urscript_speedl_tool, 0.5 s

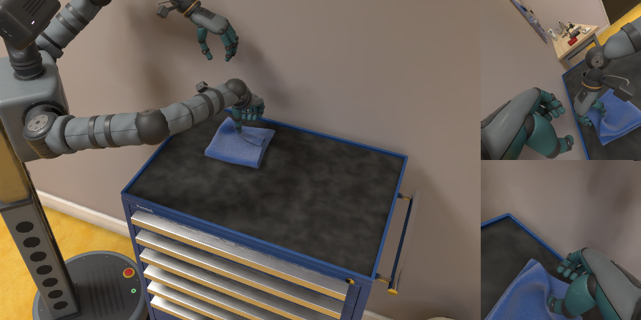R 8 913 1151, 1 100 3, 32 -3 95, 46, tips 15 17 124, 21 77 126, 4 77 125, -12 78 122, -28 79 109. L -61 722 1211, 16 98 -6, -92 18 34, 41, tips 15 -19 124, 21 -75 125, 4 -75 125, -12 -75 121, -28 -77 109. Camera 964, 0 68 73, 100 0 0

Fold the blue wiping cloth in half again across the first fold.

speedl(in_tool([0.032, 0.034, -0.054, 0.00, 0.00, 0.00]), a=5) # right
rq_move(134) # right
set_thumb([0.000, 0.000, 0.000]) # right
set_index([0.000, 0.000, 0.000]) # right
set_middle([0.000, 0.000, 0.000]) # right
set_ring([0.000, 0.000, 0.000]) # right
set_little([0.000, 0.000, 0.000]) # right
speedl(in_tool([-0.001, 0.001, 0.000, 0.00, 0.00, 0.00]), a=5) # left
rq_move(147) # left
set_thumb([0.000, 0.000, 0.000]) # left
set_index([0.000, 0.000, 0.000]) # left
set_middle([0.000, 0.000, 0.000]) # left
set_ring([0.000, 0.000, 0.000]) # left
set_little([0.000, 0.000, 0.000]) # left
